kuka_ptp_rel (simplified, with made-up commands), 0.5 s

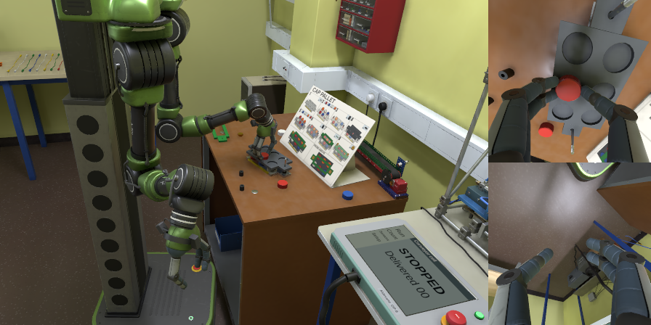R joints 55 -18 141 -30 -100 -120, 207 -466 116, 16 0 -99, 55 83 9, 50, tips 0 -34 146, 12 33 146, -12 33 146. L joints -1 -9 122 -24 -84 -142, 433 255 57, -3 -2 -100, 76 65 -4, 31, tips 0 24 144, 12 -24 146, -12 -24 146. Torso joints 559. Base. Camera 294 -1140 826, 4 86 -50, 100 -2 4

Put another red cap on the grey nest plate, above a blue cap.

L: PTP_REL {A1 -0.06, A2 0.06, A3 0.60, A4 0.00, A5 -0.62, A6 -0.22}
L: GRIP(36.2)
L: SET_thumb({thumb_x 0.0, thumb_y 18.1, thumb_z 5.3})
L: SET_index({index_x 0.0, index_y -16.4, index_z 4.1})
L: SET_middle({middle_x 0.0, middle_y -17.5, middle_z 4.1})
